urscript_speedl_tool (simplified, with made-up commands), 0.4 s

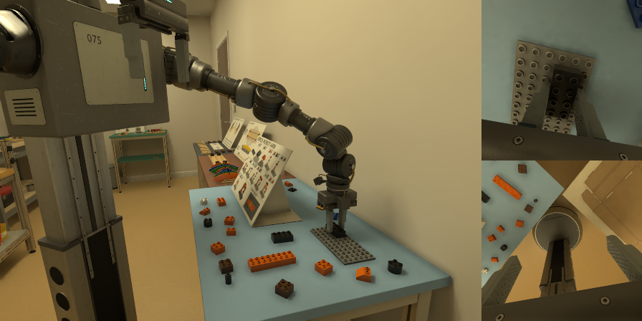R -131 -48 459, 0 100 0, -38 0 -93, 110. L 290 408 755, 0 100 -1, 97 0 22, 31. Camera 439, -1 23 97, 100 3 0

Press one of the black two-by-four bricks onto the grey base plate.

right: speedl(in_tool([0.000, 0.000, 0.000, 0.00, 0.00, 0.00]), a=5)
right: rq_move(0)
left: speedl(in_tool([-0.001, 0.000, 0.028, 0.00, 0.00, 0.00]), a=5)
left: rq_move(209)
